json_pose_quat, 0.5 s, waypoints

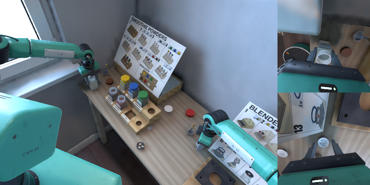R 535 -377 824, 0 0 -100, -99 16 1, 53. L 674 300 862, 0 0 -100, 84 -55 0, 46. Base. Camera 64 -219 1624, 62 22 -75, 36 -93 2
{"right": {"position": [0.535, -0.377, 0.824], "rotation": [0.000, 0.646, -0.763, -0.003], "gripper": 0.053}, "left": {"position": [0.674, 0.300, 0.862], "rotation": [0.001, 0.879, 0.476, -0.002], "gripper": 0.046}, "base": [0.000, 0.000, 0.000]}

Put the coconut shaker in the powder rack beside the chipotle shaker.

{"right": {"rotation": [0.000, 0.641, -0.767, -0.002], "gripper": 0.052}, "left": {"position": [0.669, 0.302, 0.934], "rotation": [0.001, 0.881, 0.473, 0.001], "gripper": 0.039}, "base": [0.000, 0.000, 0.001]}
